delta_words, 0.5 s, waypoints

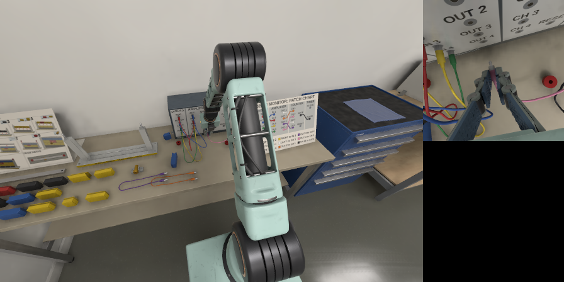R -22 623 670, -8 93 36, 97 0 23, 10. Base. Head -14 46. Camera 706, 0 72 70, 100 0 0

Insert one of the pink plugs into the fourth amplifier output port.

R left 8 down 12 away 19 tipaway 1 close 10 B500500500 E500496
